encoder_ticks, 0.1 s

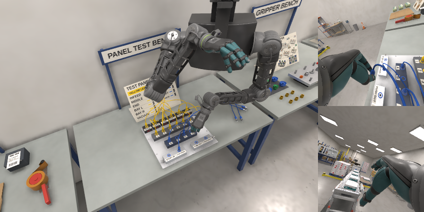R joints 59 12 -35 133 27 -82 47, 439 58 738, 47 60 -65, 63 28 72, 96, tips 15 -12 123, 21 106 124, 4 106 125, -13 107 122. L joints -5 10 -55 118 -14 -70 46, 306 -90 198, -6 -22 -97, -96 27 0, 1, tips 14 -36 124, 16 -58 125, 6 -45 62, -10 -43 56. Torso joints 566. Base. Camera 1067 -33 1109, -70 -24 -68, -25 97 -9
2720,2183,1654,3564,2360,1117,2584,96,15,-12,123,21,106,124,4,106,125,-13,107,122,1989,2166,1421,3388,1889,1246,2568,1,14,-36,124,16,-58,125,6,-45,62,-10,-43,56,566,0,0,2048

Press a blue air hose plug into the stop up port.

2720,2183,1654,3563,2361,1117,2584,96,15,-12,123,21,106,124,4,106,125,-13,107,122,2089,2157,1428,3300,2062,1332,2548,0,20,-67,109,22,-26,109,6,-45,63,-10,-42,56,566,0,0,2048
